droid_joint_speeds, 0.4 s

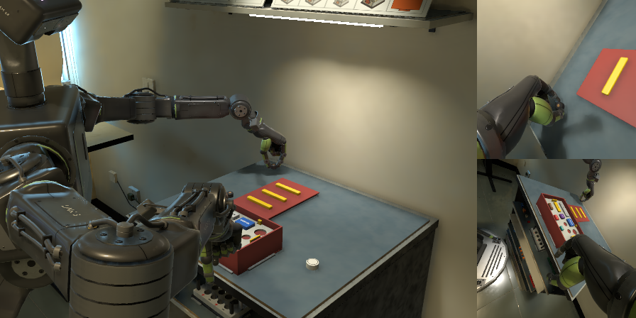R joints 107 68 -118 138 84 -40 1, 322 -143 105, 0 0 -100, 37 93 0, 24, tips 15 20 124, 15 74 125, 7 44 74, -10 40 66, -22 39 60. L joints 65 54 -64 64 68 -51 10, 628 430 49, 1 0 -100, -100 0 -1, 6, tips 15 -31 124, 16 -61 125, 6 -44 71, -10 -40 63, -21 -39 56. Torso joints 381. Base. Camera 202 -884 640, 21 90 -38, 97 -24 -2

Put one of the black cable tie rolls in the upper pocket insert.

[0.00, -0.01, 0.00, -0.01, 0.00, 0.00, 0.00, 0.76, 0.000, 0.000, 0.000, 0.000, 0.000, 0.000, 0.000, 0.000, 0.000, 0.000, 0.000, 0.000, 0.000, 0.000, 0.000, -0.01, 0.15, -0.10, 1.11, -0.54, -0.39, 1.09, 1.00, 0.000, 0.000, 0.000, 0.000, 0.000, 0.000, 0.000, 0.000, -0.007, 0.000, 0.000, -0.007, 0.000, -0.001, -0.005, 0.001, 0.000, 0.000, 0.000]
